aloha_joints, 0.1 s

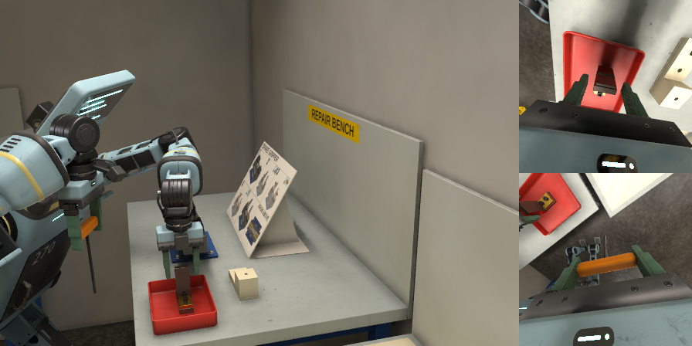R joints 153 58 -82 114 -57 114 -121, 380 -283 1142, 0 1 -100, 10 -100 -1, 89. L joints 139 5 -104 86 -70 80 13, 485 -40 946, 0 0 -100, 90 44 0, 60. Torso joints 364. Base. Camera 913 -1184 1546, -18 94 -28, 98 19 -2
[2.429, 0.085, -1.808, 1.504, -1.223, 1.393, 0.230, 0.54, 2.677, 1.015, -1.432, 1.982, -0.994, 1.990, -2.120, 0.81, 0.364, 0.000, 0.000, 0.000]

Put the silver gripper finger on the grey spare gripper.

[2.497, 0.146, -1.775, 1.535, -1.173, 1.447, 0.308, 0.54, 2.678, 1.013, -1.432, 1.982, -0.993, 1.990, -2.119, 0.72, 0.364, 0.000, 0.000, 0.000]
